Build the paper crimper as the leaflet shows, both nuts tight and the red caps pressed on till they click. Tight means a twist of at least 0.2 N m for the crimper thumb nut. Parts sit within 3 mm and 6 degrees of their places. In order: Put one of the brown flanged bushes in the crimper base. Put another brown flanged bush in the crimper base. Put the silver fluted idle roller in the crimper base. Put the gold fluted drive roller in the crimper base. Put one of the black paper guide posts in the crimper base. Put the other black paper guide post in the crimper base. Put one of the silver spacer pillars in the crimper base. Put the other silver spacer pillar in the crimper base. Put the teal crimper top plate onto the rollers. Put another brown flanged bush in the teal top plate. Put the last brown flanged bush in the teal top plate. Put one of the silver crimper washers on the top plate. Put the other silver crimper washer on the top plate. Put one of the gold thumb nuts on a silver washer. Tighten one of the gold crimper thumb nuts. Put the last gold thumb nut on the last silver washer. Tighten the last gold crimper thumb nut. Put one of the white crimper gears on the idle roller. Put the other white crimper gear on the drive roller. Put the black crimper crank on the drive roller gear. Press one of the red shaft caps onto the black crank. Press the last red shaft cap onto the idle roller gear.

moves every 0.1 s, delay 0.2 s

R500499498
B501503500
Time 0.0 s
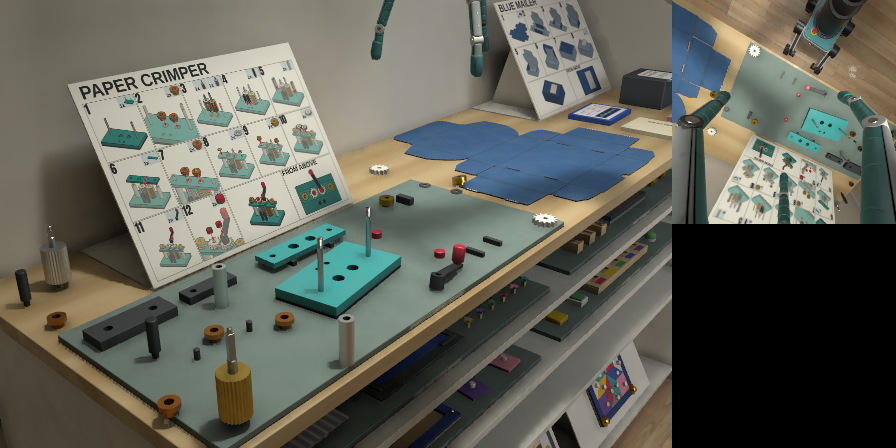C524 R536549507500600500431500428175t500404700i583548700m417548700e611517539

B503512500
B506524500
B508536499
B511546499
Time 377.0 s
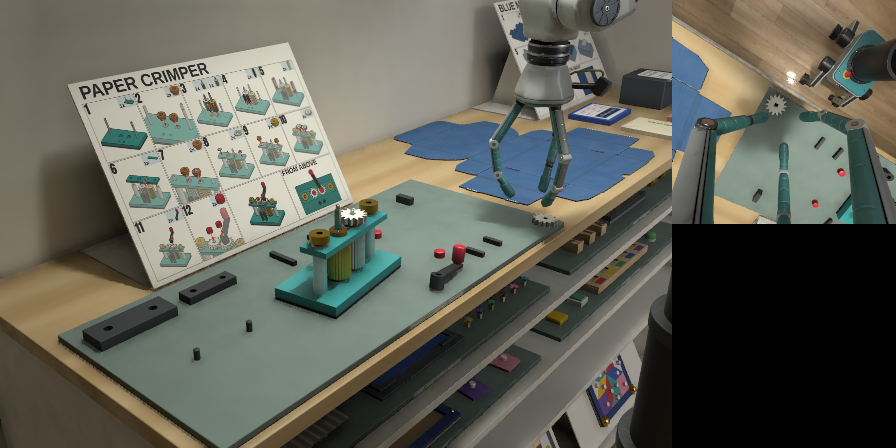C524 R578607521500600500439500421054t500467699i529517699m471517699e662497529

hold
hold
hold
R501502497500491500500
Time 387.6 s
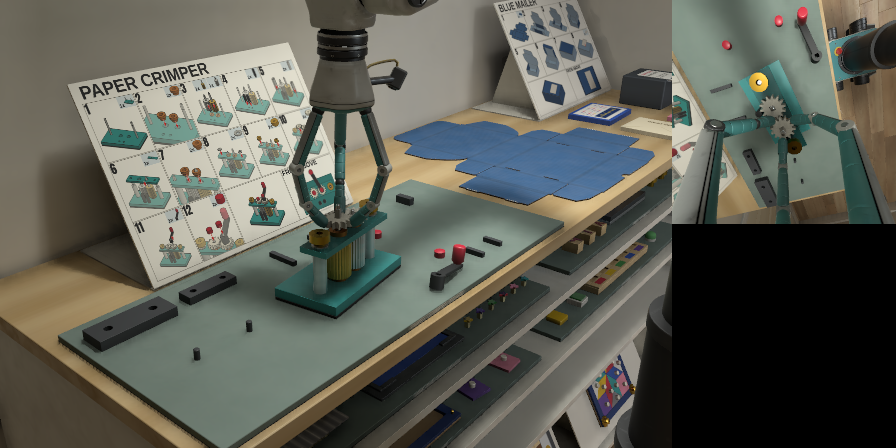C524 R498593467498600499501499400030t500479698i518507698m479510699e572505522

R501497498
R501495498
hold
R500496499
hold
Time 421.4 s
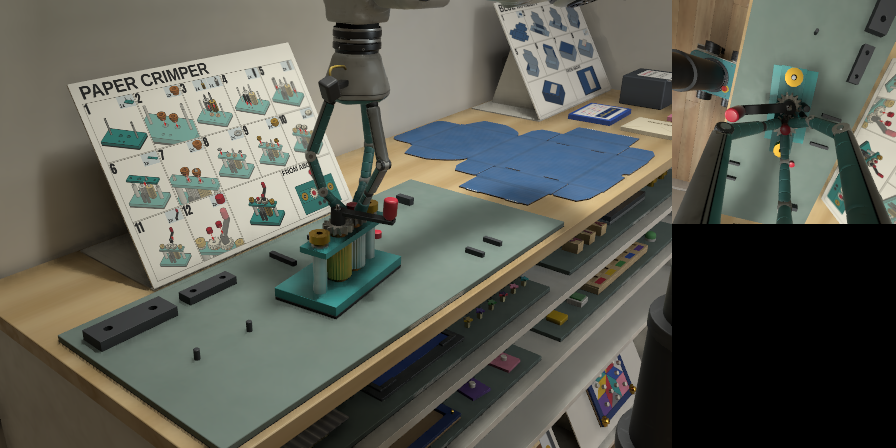C524 R505593474498600495441503581015t500487699i512507699m488508698e584522522

Rt500497501i505502501m491504503
Rt500499500m490504503
Rm489504504
R501500499i501501501m489504504
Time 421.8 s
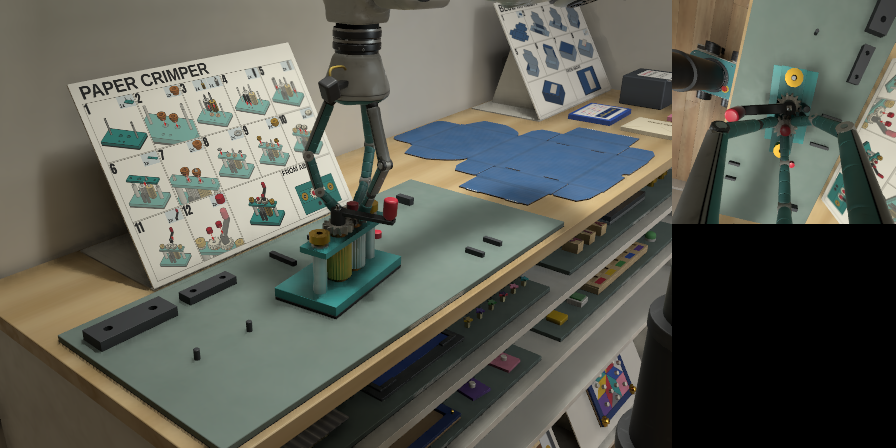C524 R505593473498600495441503581024t500482700i518510699m486509698e584522522

R501495500i500500501m489504504
R501490501m489504504
R501486502i499499500
R501486501i498498499m500500501
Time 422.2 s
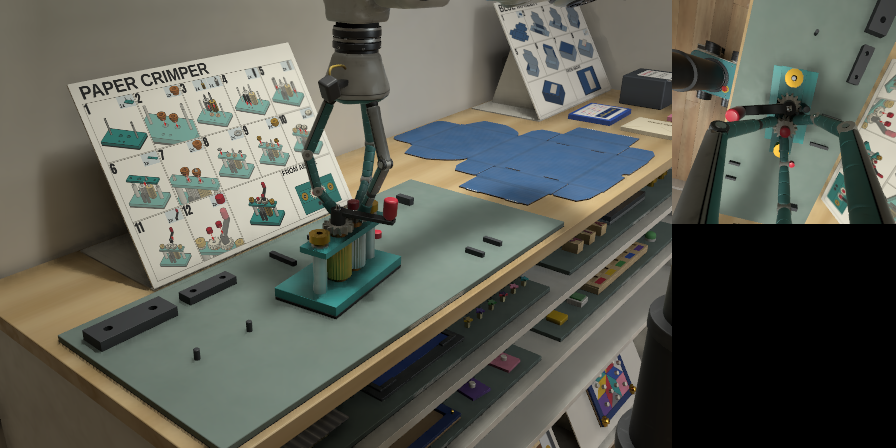C524 R505592474498600495441503581031t500482699i519511700m477512701e584521523

Ri497498499m507497498
Rm509496497
Rm507497498
hold
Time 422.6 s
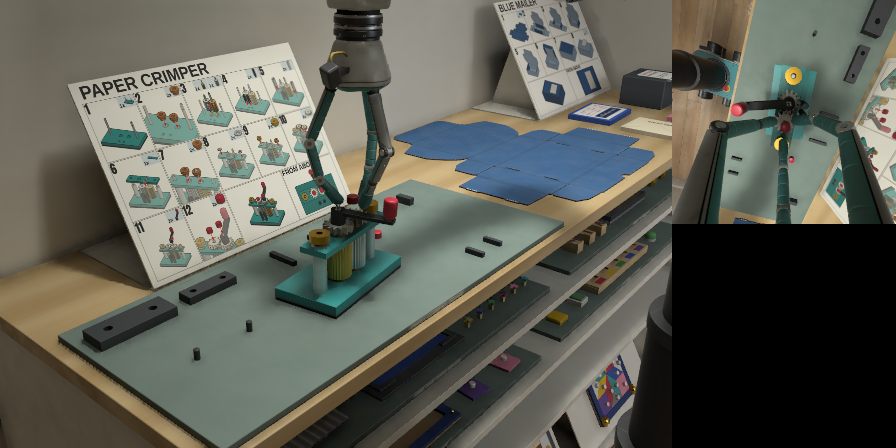C524 R505589474498600495441503581029t500482699i517509699m479511701e585520523

hold
R499497499t500505500i496498500m505498500
R498496499m505497500
R497496499t500505500i496498500m505497500
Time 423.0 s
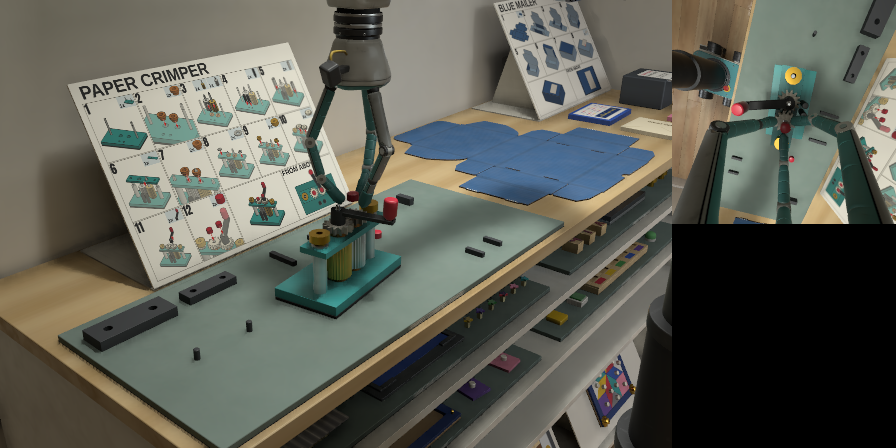C524 R505588474498600495441503581023t500482699i515509699m484509700e585520523

Rt500505500i496498500m505497500
Rt500505500i496498500m505497500
Rt500501500i499499500m502499499
Rt500506497i492495496m510495495
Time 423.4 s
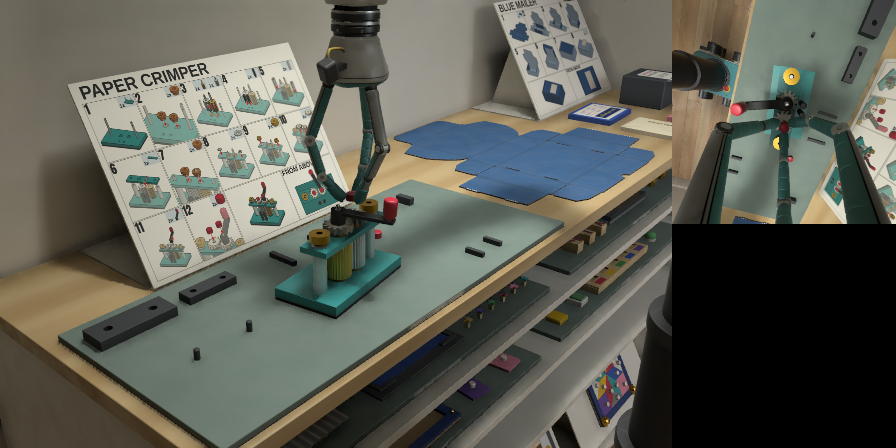C524 R505588474498600495441503581013t500488700i512507700m489506700e584519523

Rt500513495i484490493m517490492
Rt500517493i479488490m521488490
hold
Rt500515494i480490491m520487491
